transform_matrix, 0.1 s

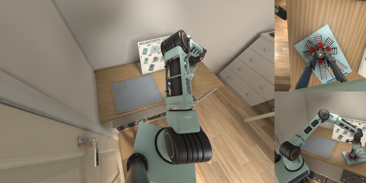R 600 -132 64, 0 0 -100, 63 78 0, 32. Base. Camera -14 150 731, 50 11 -86, 22 -98 0
matrix: -0.776 0.631 0.001 0.600 0.631 0.776 -0.002 -0.132 -0.002 -0.001 -1.000 0.064; gripper: 0.032
base: 0.000 0.000 0.000

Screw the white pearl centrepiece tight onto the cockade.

matrix: -0.776 0.631 0.000 0.600 0.631 0.776 -0.001 -0.132 0.000 -0.001 -1.000 0.063; gripper: 0.047
